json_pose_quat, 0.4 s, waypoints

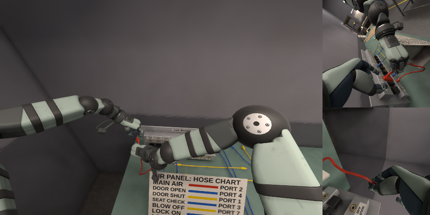R 453 150 1102, 67 7 -74, 0 100 9, 0, tips 13 35 105, 20 42 105, 5 39 106, -8 35 50. L 488 175 1174, 9 -5 -99, -7 100 -6, 17, tips 13 -18 104, 13 -60 105, 5 -37 63, -8 -34 56. Base. Camera 143 11 1598, 81 9 -58, 11 -99 0
{"right": {"position": [0.453, 0.150, 1.102], "rotation": [0.357, 0.017, 0.933, 0.042], "gripper": 0.000, "thumb": [0.013, 0.035, 0.105], "index": [0.020, 0.042, 0.105], "middle": [0.005, 0.039, 0.106], "ring": [-0.008, 0.035, 0.050]}, "left": {"position": [0.488, 0.175, 1.174], "rotation": [0.043, -0.037, 0.998, -0.026], "gripper": 0.017, "thumb": [0.013, -0.018, 0.104], "index": [0.013, -0.060, 0.105], "middle": [0.005, -0.037, 0.063], "ring": [-0.008, -0.034, 0.056]}, "base": [0.000, 0.000, 0.000]}

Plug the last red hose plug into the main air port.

{"right": {"position": [0.453, 0.151, 1.102], "thumb": [0.013, 0.042, 0.103], "index": [0.019, 0.040, 0.105], "middle": [0.005, 0.035, 0.104], "ring": [-0.008, 0.035, 0.049]}, "left": {"position": [0.485, 0.173, 1.148], "rotation": [0.038, -0.035, 0.998, -0.025]}}
